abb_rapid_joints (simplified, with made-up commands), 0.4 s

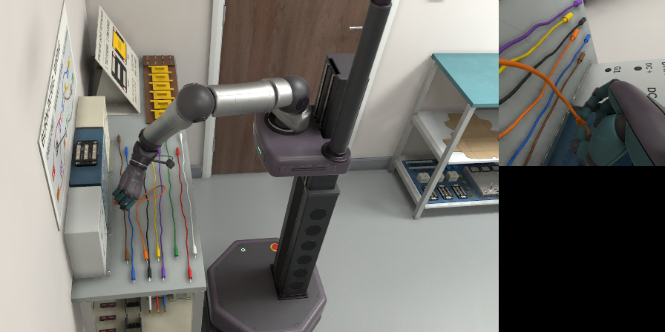R joints -26 76 -38 97 -54 -71 -14, 590 79 55, 60 2 -80, -3 100 0, 1, tips 17 34 106, 19 57 108, 7 45 63, -10 43 56, -22 42 51. Torso joints 859. Base. Camera 495 1208 1295, -20 -70 -68, -98 17 11
MoveAbsJ [-25.5,76.4,-38.5,97.1,-54.1,-71.0,-13.7], v10, fine, tool0;
g_MoveTo 1.4;
Set_thumb [17.1,34.4,106.4];
Set_index [18.9,57.0,107.8];
Set_middle [6.8,44.6,62.9];
Set_ring [-10.5,42.9,55.9];
Set_little [-22.4,42.1,51.3];
Set_torso [858.7];
Set_base [0.0,0.0,0.0];

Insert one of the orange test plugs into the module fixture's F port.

MoveAbsJ [-25.1,76.6,-38.5,95.5,-54.9,-70.3,-11.5], v20, fine, tool0;
g_MoveTo 0.3;
Set_thumb [17.9,39.1,104.0];
Set_index [19.6,52.6,105.1];
Set_middle [6.8,44.6,63.9];
Set_ring [-10.2,42.6,55.8];
Set_little [-22.0,42.1,51.4];
